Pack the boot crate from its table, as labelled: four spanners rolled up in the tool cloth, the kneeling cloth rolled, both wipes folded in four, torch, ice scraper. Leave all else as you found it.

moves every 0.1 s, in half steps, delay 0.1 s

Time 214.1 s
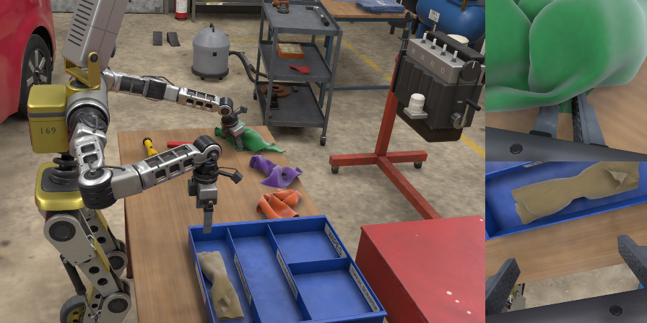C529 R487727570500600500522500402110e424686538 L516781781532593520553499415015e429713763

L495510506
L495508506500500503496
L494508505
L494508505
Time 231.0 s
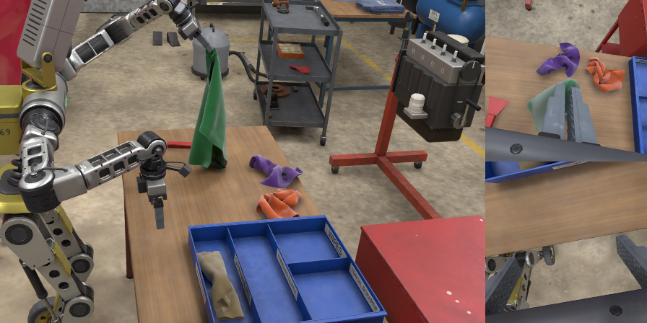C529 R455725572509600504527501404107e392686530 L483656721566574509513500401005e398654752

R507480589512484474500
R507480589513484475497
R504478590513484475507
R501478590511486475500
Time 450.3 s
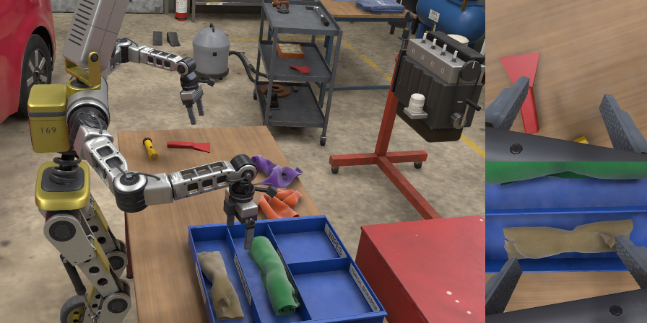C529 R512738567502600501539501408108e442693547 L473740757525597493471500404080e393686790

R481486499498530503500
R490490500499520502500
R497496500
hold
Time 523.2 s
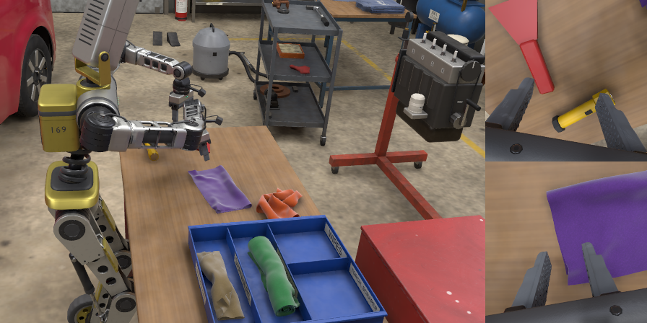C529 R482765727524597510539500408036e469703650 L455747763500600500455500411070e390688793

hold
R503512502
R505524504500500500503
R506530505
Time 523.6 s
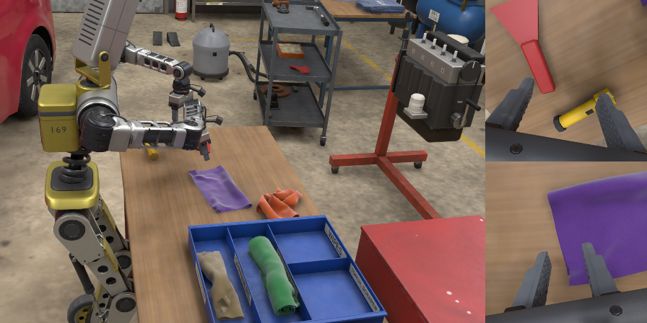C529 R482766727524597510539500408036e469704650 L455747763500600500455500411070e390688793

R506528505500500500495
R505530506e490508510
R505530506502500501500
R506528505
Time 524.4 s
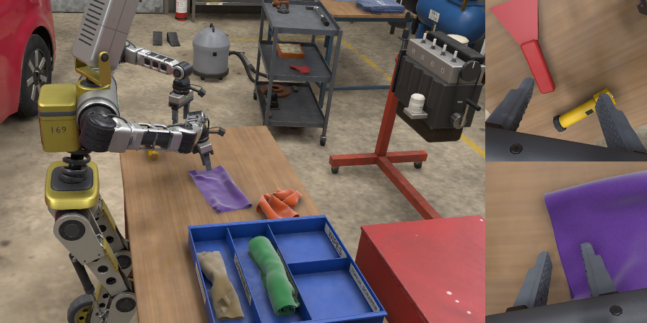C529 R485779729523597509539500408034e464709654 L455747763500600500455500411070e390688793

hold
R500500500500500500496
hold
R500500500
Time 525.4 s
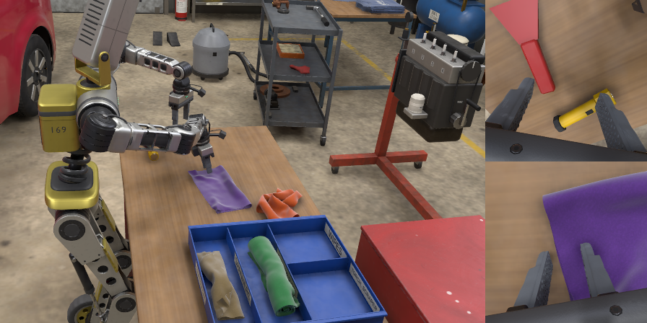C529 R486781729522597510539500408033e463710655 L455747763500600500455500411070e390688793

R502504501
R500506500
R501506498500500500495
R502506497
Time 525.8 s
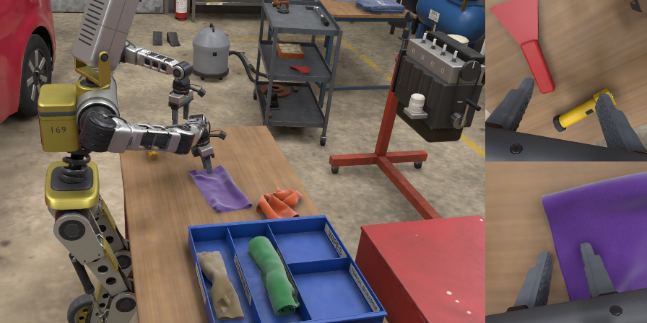C529 R486781730522597510539500408033e463711655 L455747763500600500455500411070e390688793

R504506495500500500493
R503506492
R503506492500502500492
R504506491
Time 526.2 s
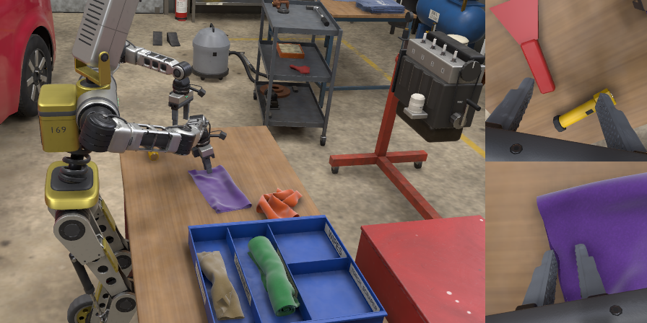C529 R486781729523597510539500408015e463711654 L455747763500600500455500411070e390688793

R503506492500500500495
R504506491
R503506492500500500496
R504506491
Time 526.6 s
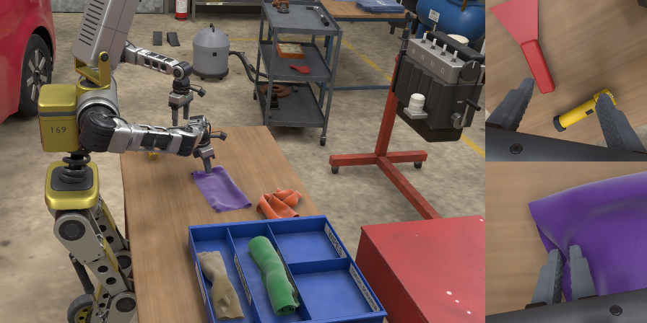C529 R487781727523597510539500408008e465711653 L455747763500600500455500411070e390688793

R506506492
hold
R502506494
hold
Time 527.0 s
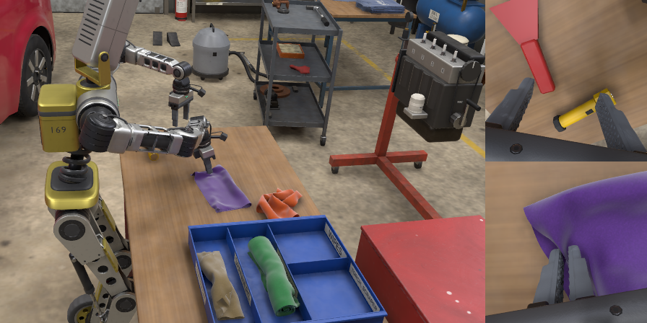C529 R487781727523597510539501408008e465711652 L455747763500600500455500411070e390688793

hold
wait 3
R499504502499500502508
R496502505499500502519
R494500508
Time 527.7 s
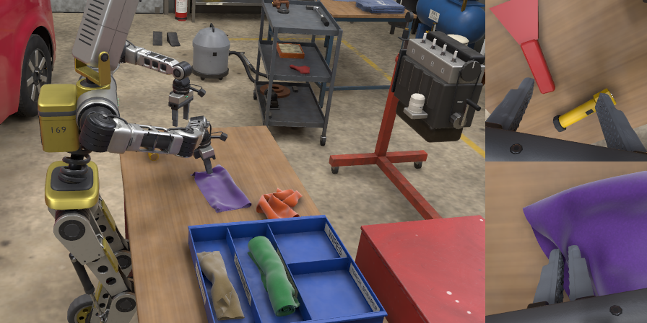C529 R487781727523597510539500408014e465711652 L455747763500600500455500411070e390688793

R495500511500500500509
R495498511
R495498511
R495492504
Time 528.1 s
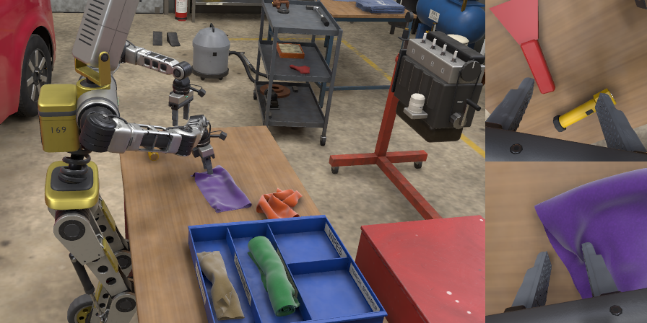C529 R486781729522597510539500408036e464711654 L455747763500600500455500411070e390688793

R497484498500500500497
R499478492
R498476489
R499484492
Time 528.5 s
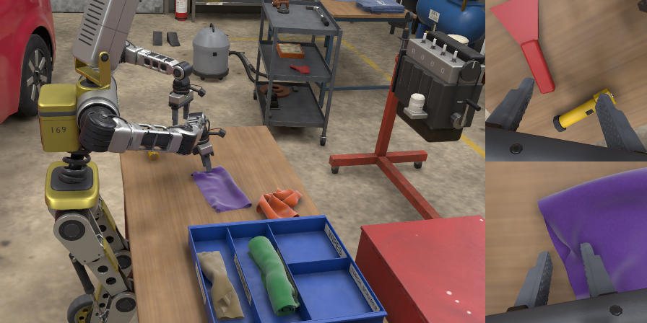C529 R485778728522597510539500408033e465710653 L455747763500600500455500411070e390688793

hold
hold
hold
R504506498497500500504
R508510496495500504500
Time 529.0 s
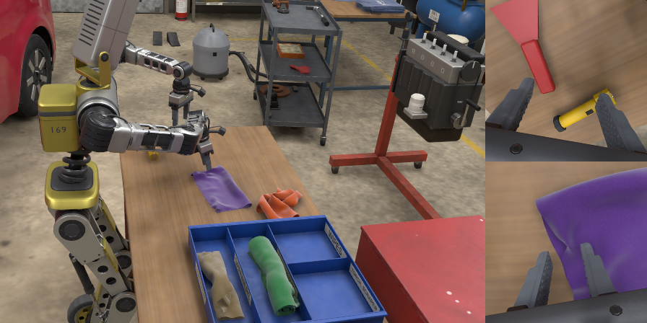C529 R485776727522597510539500408033e466709652 L455747763500600500455500411070e390688793

R510514497492500504500
R508512496492502504500
R508512493493502502500
R509510494495500504500
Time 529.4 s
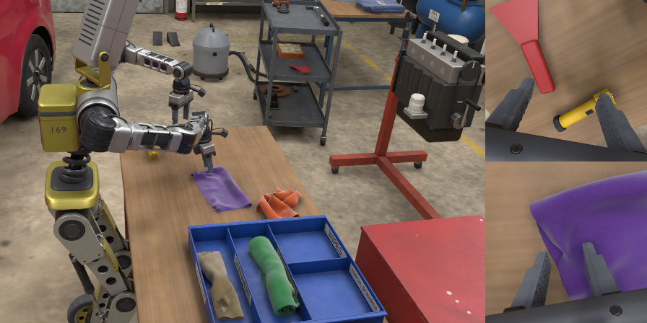C529 R487779727520598505538497408037e464709655 L455747763500600500455500411070e390688793

R505508496496500502503
hold
R500500500500500500496
hold
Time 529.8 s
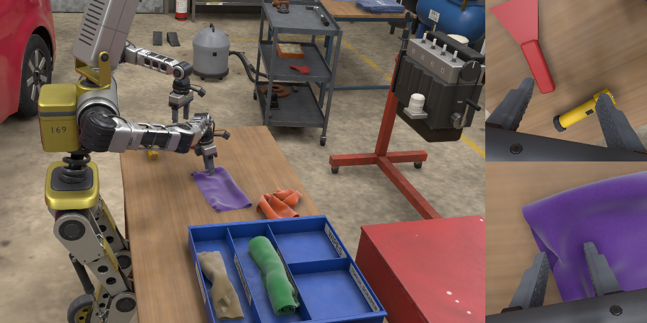C529 R488780726518598502538495408040e463710656 L455747763500600500455500411070e390688793

hold
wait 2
R501502498
R503506500
R502508501
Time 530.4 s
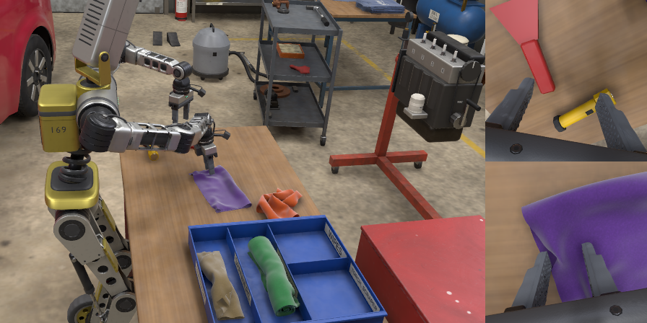C529 R488780726518598502538495408036e463710656 L455747763500600500455500411070e390688793

R499508502
R500508500
R501508498500500500493
R502508497
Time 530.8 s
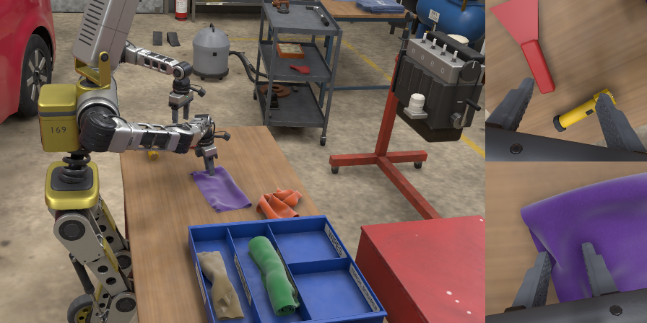C529 R488781726518598502538495408036e462710657 L455747763500600500455500411070e390688793

R505508494498500499495
R504508491
R505508489498502499495
R505508489
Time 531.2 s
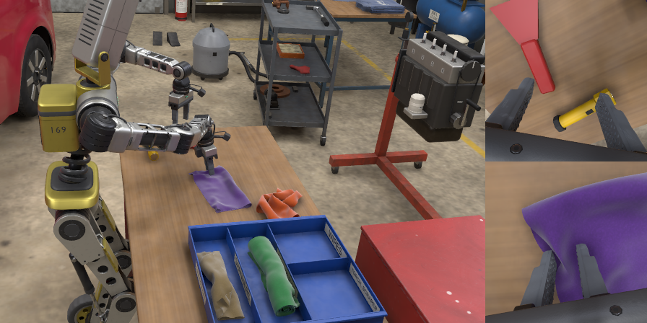C529 R488782726518598503538496408024e462711656 L455747763500600500455500411070e390688793

R505506489497500500494
R505506489
R504508491498500499496
R504508491
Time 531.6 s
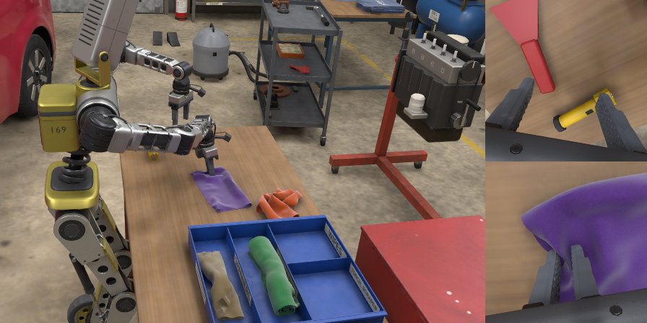C529 R489782724518598502538495408014e463711655 L455747763500600500455500411070e390688793

R505506489498500499496
R505508489
R504508491
R504508491
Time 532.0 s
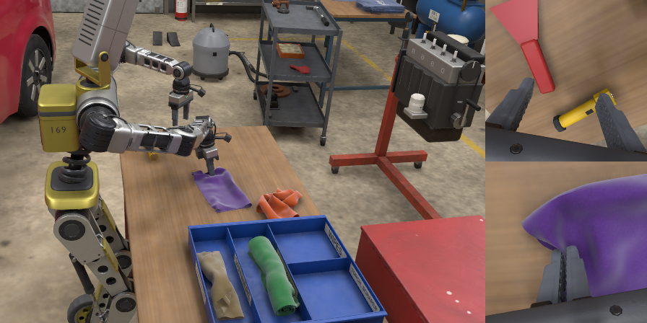C529 R489782723519598503538495408004e464711653 L455747763500600500455500411070e390688793

hold
R503506492
hold
R504508495
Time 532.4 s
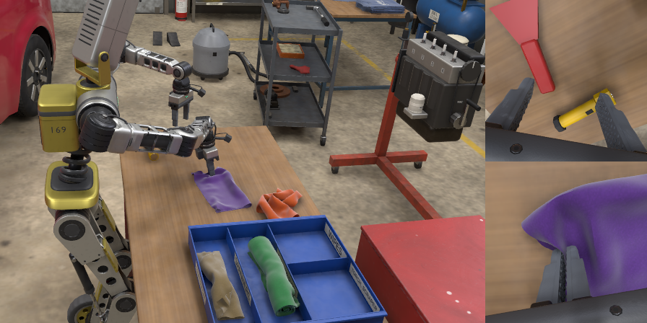C529 R490782722519598503538495408004e465711652 L455747763500600500455500411070e390688793

R502508497
hold
hold
R505498489500500503500
R507486483505500504500
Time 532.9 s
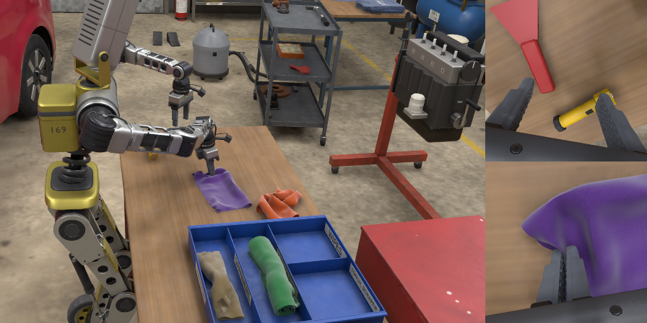C529 R490781722519598502538495408004e465711652 L455747763500600500455500411070e390688793

R509478482505500504495
R506474485505500504500
R506476485505500504500
R509478482506500502500
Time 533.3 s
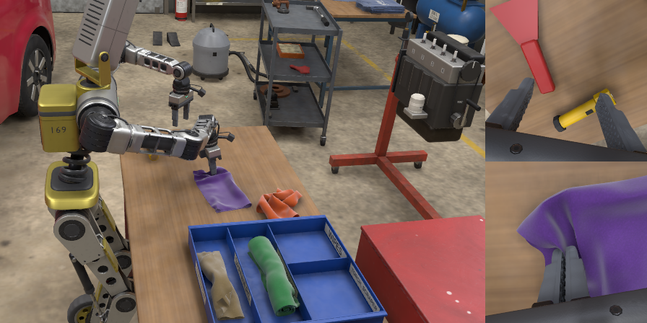C529 R491777718516599506538499408002e470710646 L455747763500600500455500411070e390688793

R510478480508500503500
R510478480506498505500
R509480482505498504500
R509480482506498502500
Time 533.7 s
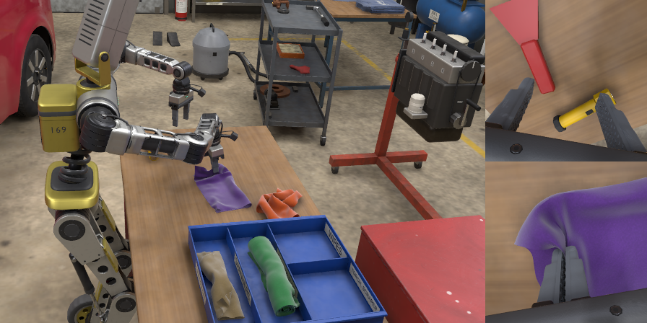C529 R493772714514598511539505408002e474709638 L455747763500600500455500411070e390688793

R507480480506500502500
R507478480508500503500
R507480480506498505500
R511482478506498505500
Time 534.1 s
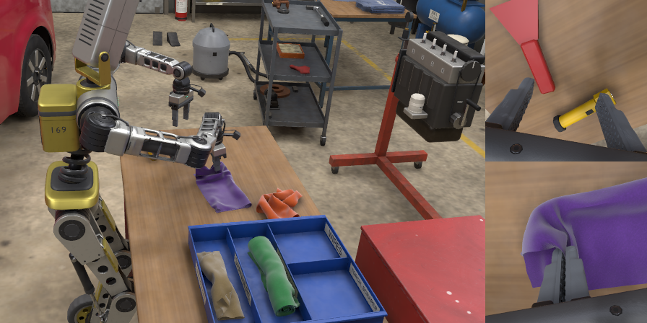C529 R495768710512598516539510409002e477708631 L455747763500600500455500411070e390688793

R511486478508498503500
R509486477509498504500e511494461
R509486477509498504500
R512484477508500503500
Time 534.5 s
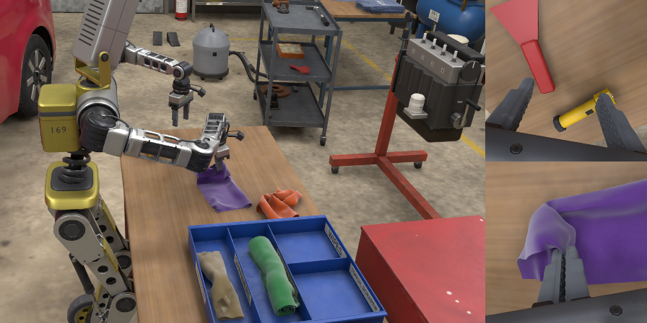C529 R497765705509597522541516410002e479707623 L455747763500600500455500411070e390688793

R512484477508500503500
R512486477509498504500
R511490475509498504500
R511496475509498504500
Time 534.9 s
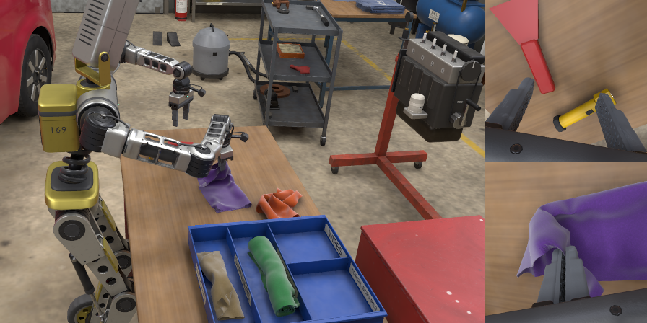C529 R499761700507596528541523412002e480707615 L455747763500600500455500411070e390688793

R512498474509498504500
R513500472509498504500
R513502472509498504500
R512504474509498504500
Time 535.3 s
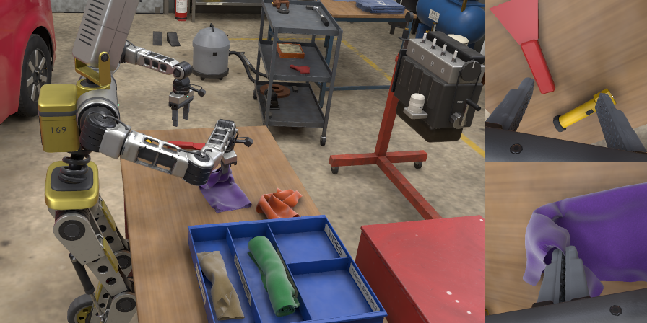C529 R501761694503594534541530414002e480708607 L455747763500600500455500411070e390688793

R512504474509498504500
R511504475509498504500
R506500485
hold
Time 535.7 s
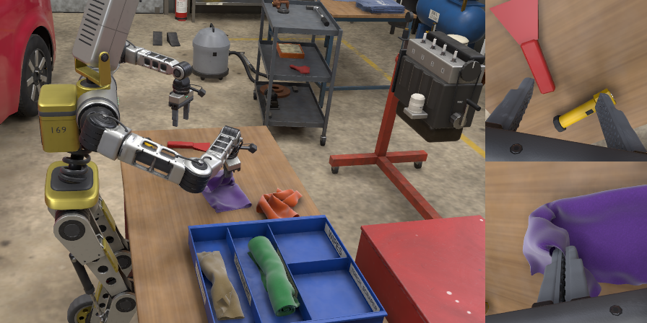C529 R504762689500592540542537417002e478710600 L455747763500600500455500411070e390688793

R500500500
hold
hold
hold
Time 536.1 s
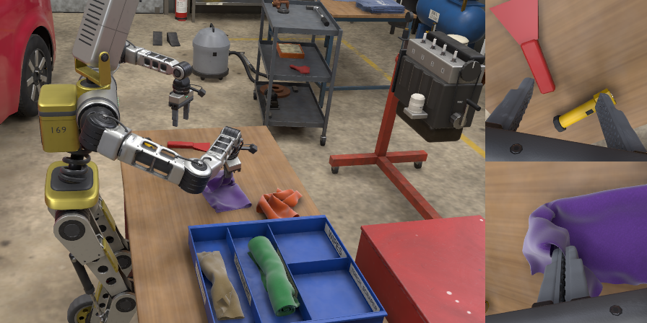C529 R504762689500592540542537417002e478710599 L455747763500600500455500411070e390688793

R503506492504500501500
R506512485508500503500
R507514480509498504500
R509512482509498504500
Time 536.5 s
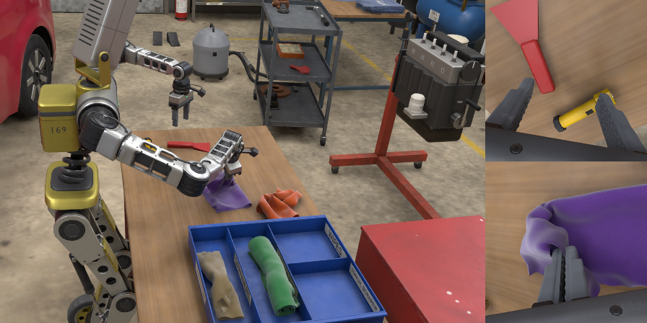C529 R505763687499590543541540418002e478711597 L455747763500600500455500411070e390688793

R507512483509498504500
R507514483510498503500
R509514482510498503500
R509514482508498503500
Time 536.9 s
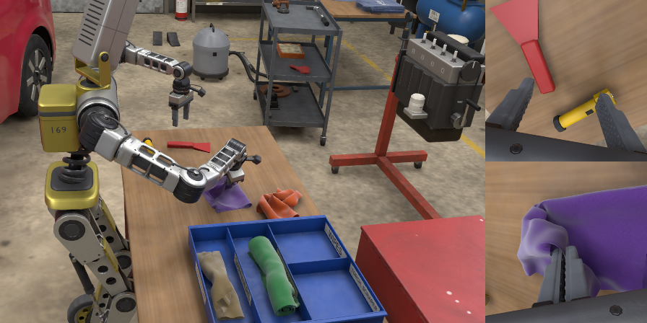C529 R506766683496587550542546422002e475714592 L455747763500600500455500411070e390688793

R506514485508500503500
R502518487508500503500
R505518486506498502500e494504488
R505520486505498504500
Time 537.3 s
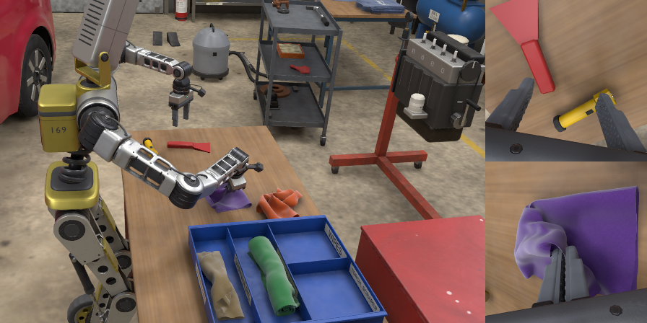C529 R507769679494584554541552425002e473717589 L455747763500600500455500411070e390688793

R507518488506500502500
R505520486506500502500
R506520485506498502500
R505520486505498504500
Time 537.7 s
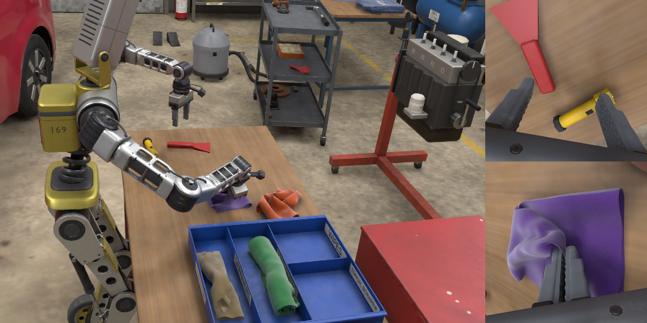C529 R509773677492581557541555427002e472718587 L455747763500600500455500411070e390688793

R502512491
R500504497
hold
hold
R500500500 L516506472500508500500
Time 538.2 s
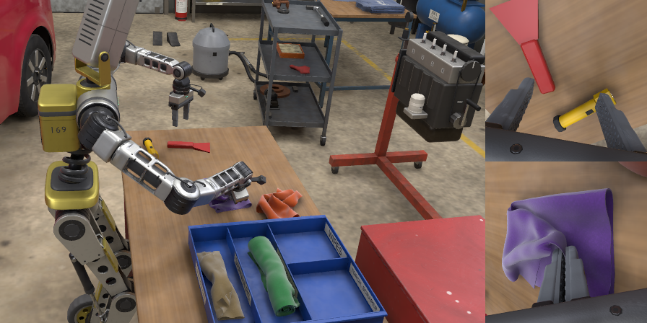C529 R509776675491580559541557428002e471720586 L455747763500600500455500411070e390688793

L531510441500514500500
L537512426500518500500e572500490
L534510426500516500500
L533508428500516500500
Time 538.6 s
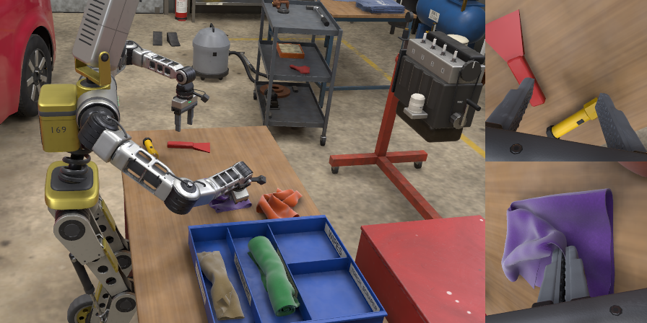C529 R509776675491581559541557428002e471720586 L460749753500600500447500415070e400688792

L533508428500518500500
L536508427498518499500
L536506427498516499500
L535506429500516500500
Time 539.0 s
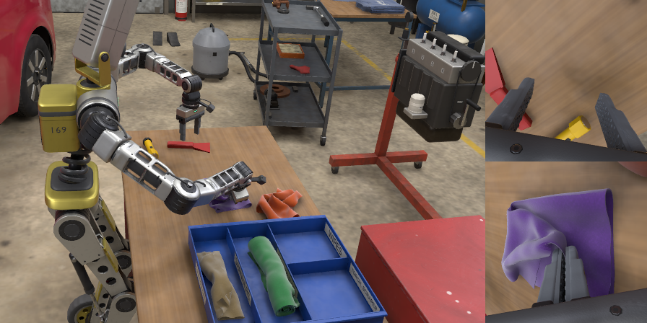C529 R509776675491581559541557428002e471720586 L467751737500600500437500422070e415690787

L534506430500518500500
L535506429498518499500
L535506429498516499500e562502453
L535508429500516500500e558502451
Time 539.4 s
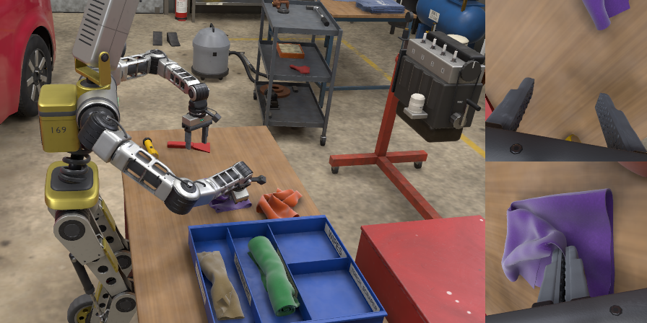C529 R509776675491581559541557428002e471720586 L474752722500600500428500431070e429692778

L531508434500516500500e554502450
L519506457
hold
hold
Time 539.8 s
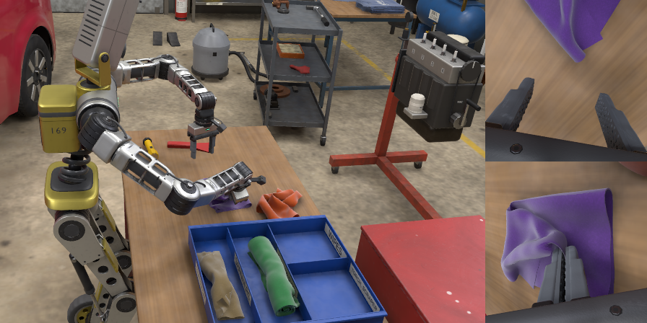C529 R509776675491581559541557428002e471720586 L480754709499600500421500439070e440692768

hold
hold
hold
R502506497504500501500 L498500499
R506512495506500502500
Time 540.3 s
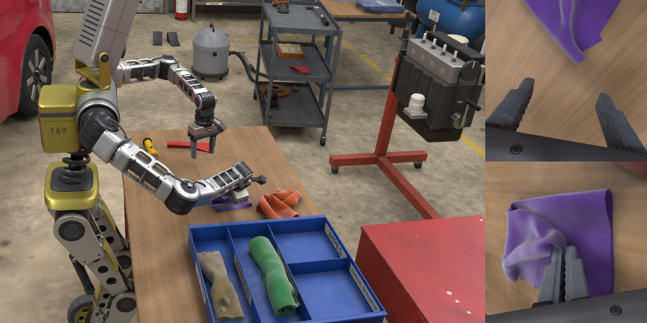C529 R509776675491581559541557428002e471720586 L480753709500600500421500438070e440692768

R508514493508498503500
R505512494506498502514
R501510496503500502510
hold
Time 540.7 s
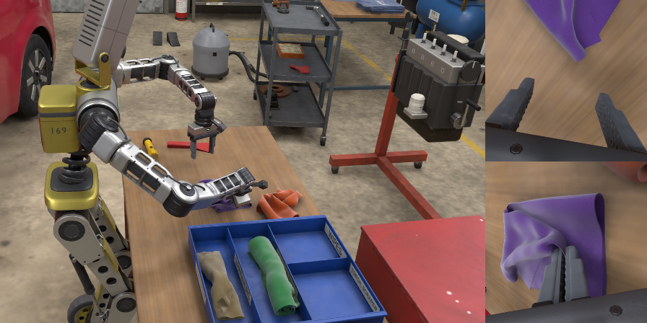C529 R510778674489578562541561431002e470722586 L480753709500600500421500438070e440692768

R500500500500500500500
hold
hold
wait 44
R500500500500500500510
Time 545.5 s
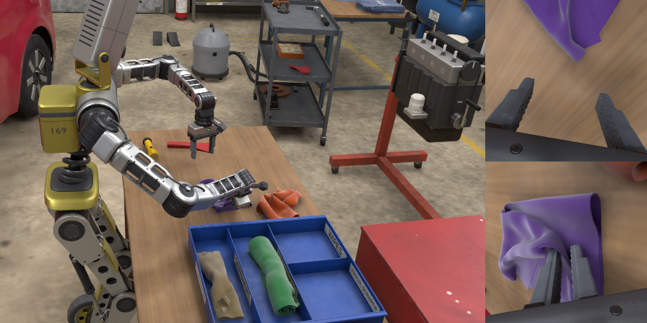C529 R510779673489577563540561432012e469722586 L480753709500600500421500438070e440692768

hold
hold
hold
R501502498
R502496494
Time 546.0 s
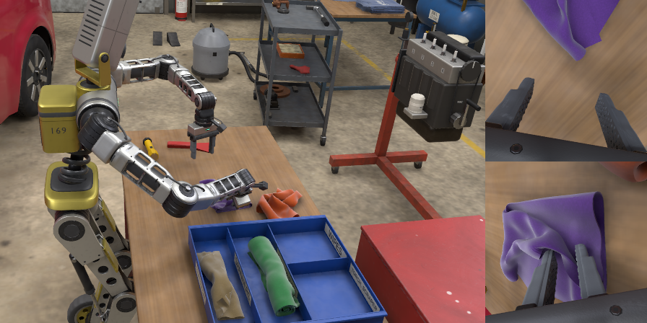C529 R510778674489577563540561432022e469722586 L480753709500600500421500438070e440692768

R502488487500500500506
R505478484
R503472482498498499511
R497468480491492496500
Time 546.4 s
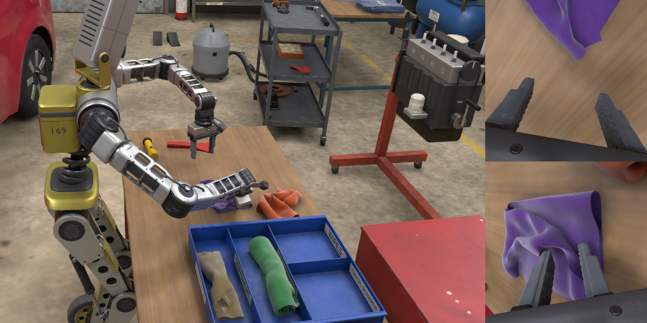C529 R511776671489577563540561432028e469721584 L480753709500600500421500438070e440692768

R490466480484484491505
R489466482481480489500e515462496
R489466482480480490506
R489466482480480490500
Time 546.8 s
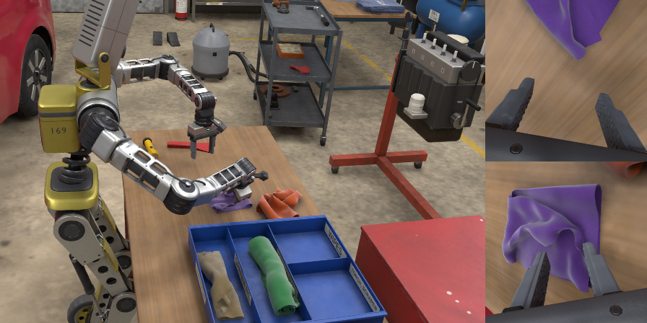C529 R509769667488583554550552431038e471715582 L480753709500600500421500438070e440692768

R487466481480480490505
R487464481480480490500
R489464482480480490505
R488466479480478490500
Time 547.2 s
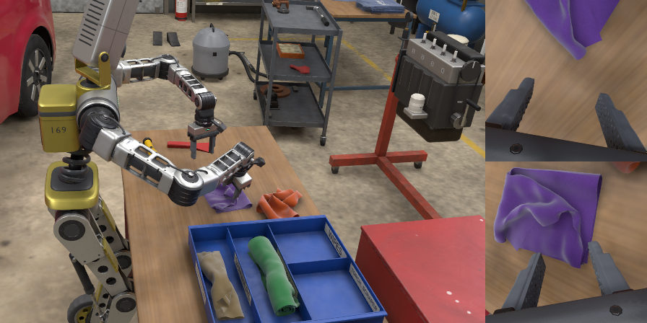C529 R506761663488591539563538432049e474709582 L480753709500600500421500438070e440692768

R488466479480478490506
R488464479480480490500
R489466482483482490500
R494478488489488495500
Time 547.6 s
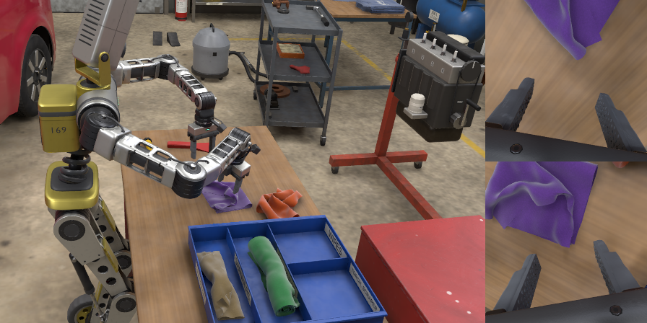C529 R504754659490597523575523438060e476703582 L480753709500600500421500438070e440692768

hold
hold
hold
R483508520497510498496 L499498519497504498500
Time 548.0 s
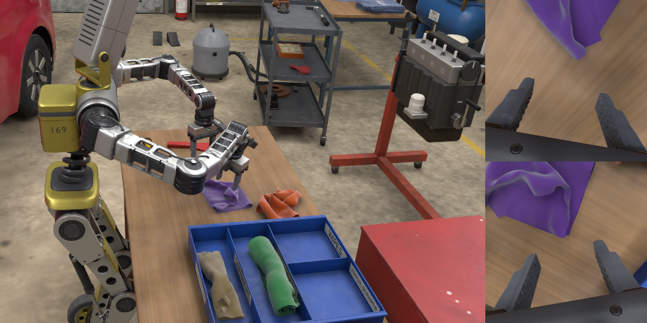C529 R503751657491598518579518442060e476701583 L480753709500600500421500438070e440692768

R467514538495520494492 L496498539495506496500
R459518549495522494500 L493496550494506495500
R461516546495524494497 L493496547495508496500
R461518546495524494500e510502537 L494496545495508496500
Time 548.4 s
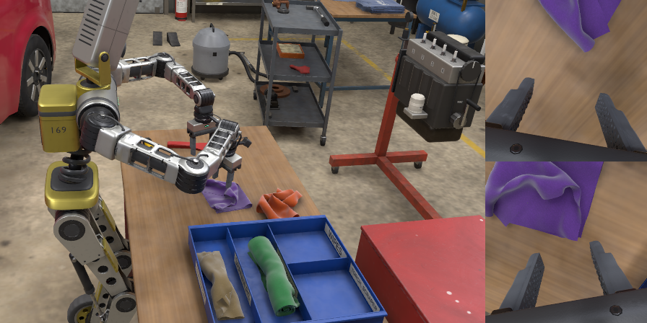C529 R498753664496599516573513433052e478702587 L479753716502600497419500441070e434692774

R463518547495524494496 L495496544494506495500
R462518549495524494500 L494494545494506495500
R461522546495524494497 L494494545495506496500
R468530544496524495500 L496492546495506496500
